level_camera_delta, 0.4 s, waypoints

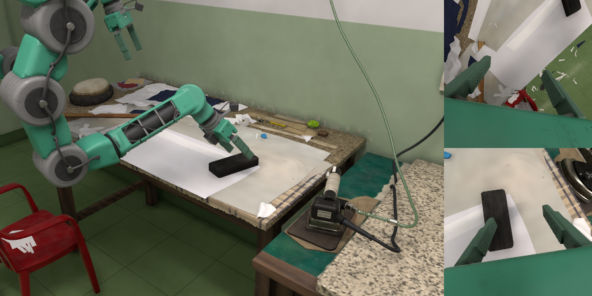R 54 576 1136, 58 78 23, 57 -19 -80, 94. L -306 333 1424, 33 94 1, -14 6 -99, 104. Camera 1449, 0 44 90, 100 0 0

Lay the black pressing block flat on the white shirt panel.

R461508537524501502501 L500500500500500500500
